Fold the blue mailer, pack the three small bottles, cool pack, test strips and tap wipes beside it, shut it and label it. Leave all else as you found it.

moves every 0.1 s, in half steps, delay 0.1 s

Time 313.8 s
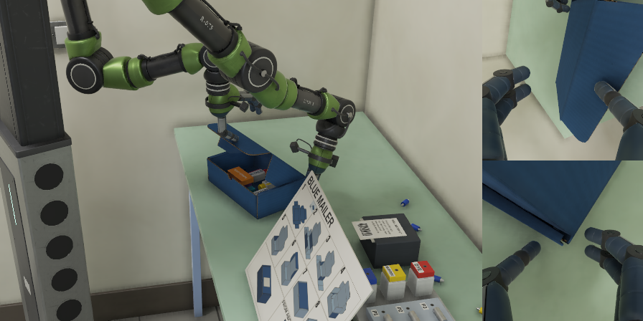C529 R546750661483593532529474592052t500465645i512534647m488534647e502645617 L502705665548577543442564449076t500547645i512454647m488454646e403669671

R481498489495490506500 L493522497498500504500
R486496491496492505500 L492532498496500503500
L494536499496500503500t500501500
R495496497499498502500 L497538501496500503500
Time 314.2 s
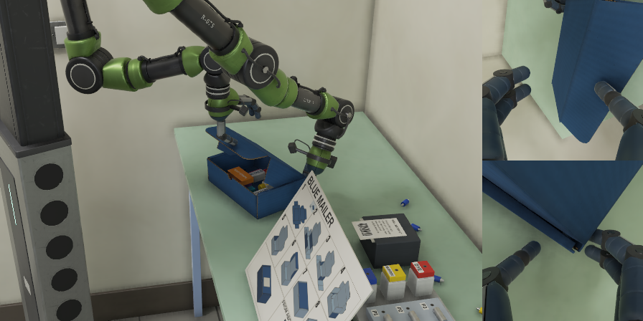C529 R544750659479594528525477594052t500465645i512534647m488534647e503644618 L502709665546578541441562448076t500548645i512454647m488454646e403669672

L501538503496500503500
L505536504
L508536506
L510534507499500502500t500500501
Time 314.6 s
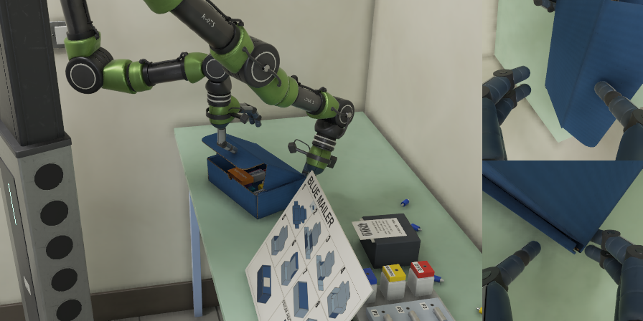C529 R544750659478593528525478594052t500465645i512534647m488534647e504643619 L502714665545580540440560447076t500548645i512454647m488454646e403669672

L511532510
L513530511500500500500
L515530511501500498500
R496496500 L515528511502500496500
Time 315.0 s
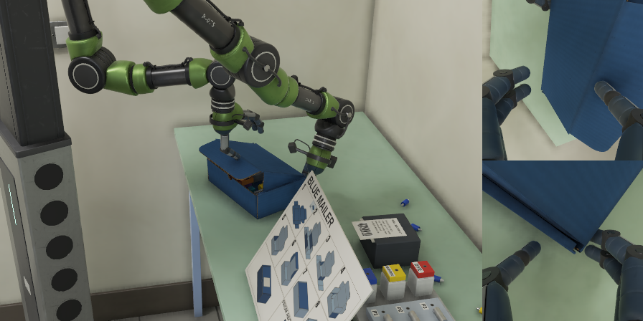C529 R544750659478593528525478594052t500465645i512534647m488534647e504643619 L504720667545580540440560447076t500548646i512454647m488454646e405669672

L513526511t500499499
L508518506
hold
L502504501
